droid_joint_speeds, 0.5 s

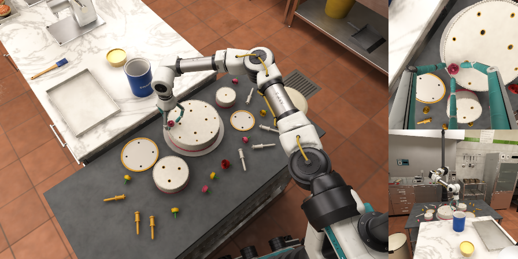R joints 67 97 -85 72 -82 73 31, 332 -717 103, 0 0 -100, -54 84 0, 44, tips 0 -28 199, 25 14 199, -25 14 199. Torso joints 439. Base. Camera 398 22 1258, -12 -50 -86, -96 28 -3

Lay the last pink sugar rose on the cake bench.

[-0.01, -0.01, -0.01, 0.00, 0.01, -0.02, 0.00, 0.93, 0.000, 0.028, -0.005, -0.031, -0.017, -0.007, 0.030, -0.017, -0.007, 0.000, 0.000, 0.000, 0.000]
